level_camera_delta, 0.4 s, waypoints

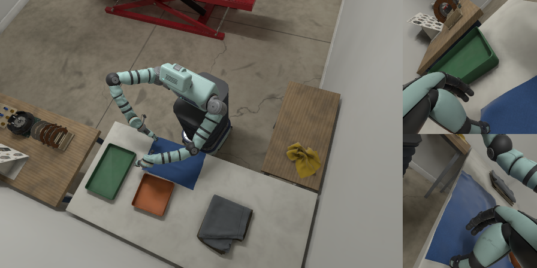R -499 1512 569, 4 100 -4, 77 -6 -64, 48, tips 13 9 104, 18 70 105, 3 70 105. L -559 1511 365, 0 100 0, 100 0 -7, 47, tips 13 -9 104, 18 -70 105, 3 -69 105. Base. Camera 1580, -9 93 36, 99 10 0

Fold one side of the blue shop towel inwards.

R502559502500488501501t500500500i500500500m500500500 L492559501500511498501t500500500i500501500m500500500 B500500500
